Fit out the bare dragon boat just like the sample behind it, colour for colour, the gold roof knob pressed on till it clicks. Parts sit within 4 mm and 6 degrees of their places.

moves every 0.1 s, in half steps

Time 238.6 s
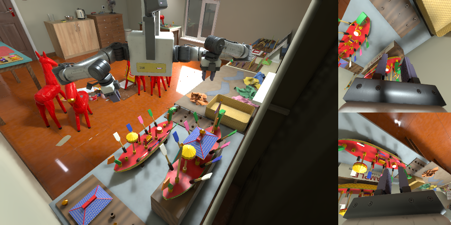C538 R436618430524596513485490598019e361600460 L557596455500600500600500501034e619574507

B508511580
B509510582
B510509583
B511509583
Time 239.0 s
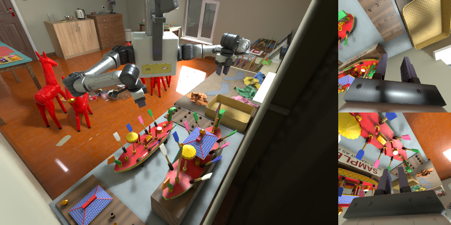C538 R474618421520596519459490591019e390600432 L584595477500600500596500528034e629574540

B511509582
B511508579
B510506574
B510505569
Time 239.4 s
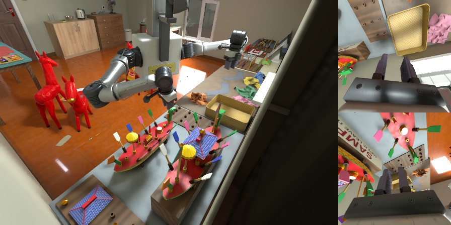C538 R508618420515596523439490579019e424600411 L602595500500600500587500550034e631574572

B509504564
B508503557
B507502549
B506502541
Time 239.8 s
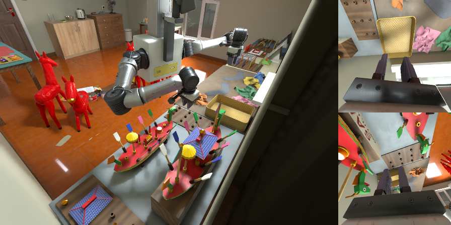C538 R529618423511596525428490568019e450600401 L610595517500600500578500563034e626574595

B505502532
B504501523
B502500513
hold
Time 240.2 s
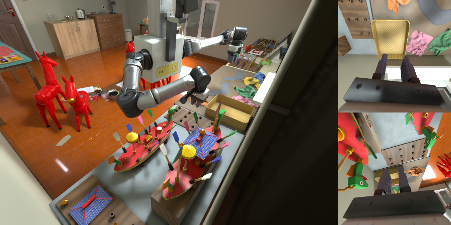C538 R541618426508596526422490561019e462600397 L613595527500600500572500569034e623574604

hold
hold
hold
hold
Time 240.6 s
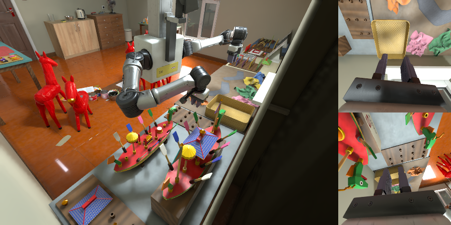C538 R541618426509596526422490561019e461600398 L613595527500600500572500569034e623574604

hold
R486498494500494500513
R473494487499486498500
R456490480499478496500
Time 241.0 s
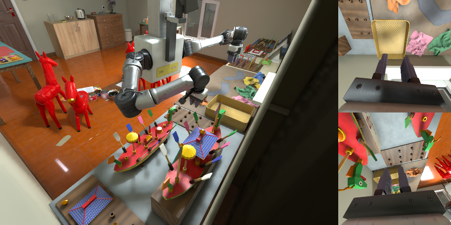C538 R538617425508596526419491558020e459600397 L613595527500600501572500569034e623574604

R446488475499472496500
R437488471499466496500
R432486469499462496500e433472500
R429486467499462496500e432470502
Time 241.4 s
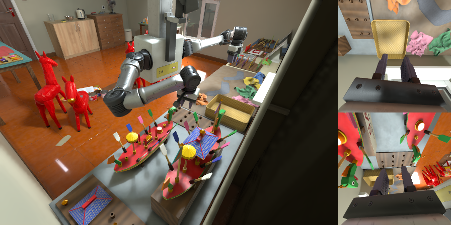C538 R526615419505596527407494537032e447597397 L613595527500600500572500569034e623574604

R429484466498462494500
R429486467498462494500
R429486467499462496500e436476511
R429486467499464496500e435474514
